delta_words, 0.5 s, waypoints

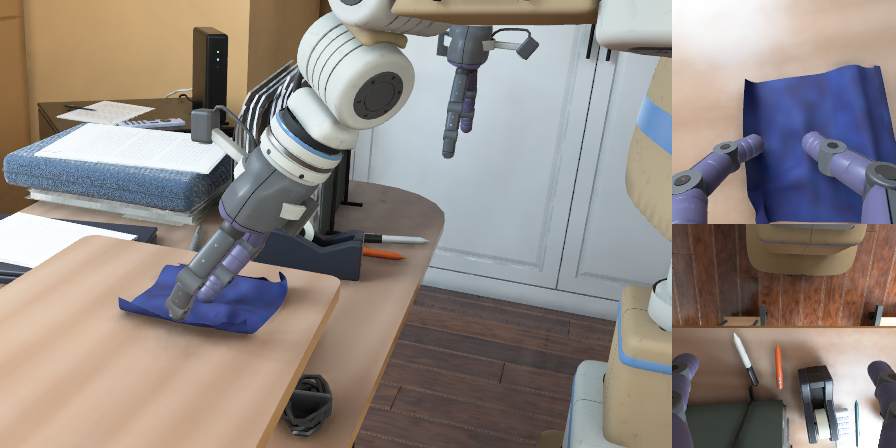R 184 271 1098, 0 100 0, -29 0 -96, 126, tips 0 -74 146, 0 74 147. L -94 310 633, -49 86 11, 35 7 93, 29, tips 0 22 145, 0 -23 146. Camera 1222, 2 35 94, 100 -7 0

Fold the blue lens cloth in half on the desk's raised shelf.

R right 0 tipaway 0 L left 7 up 29 near 18 tipaway 4 tipright 2 open 1t500501501i500500501
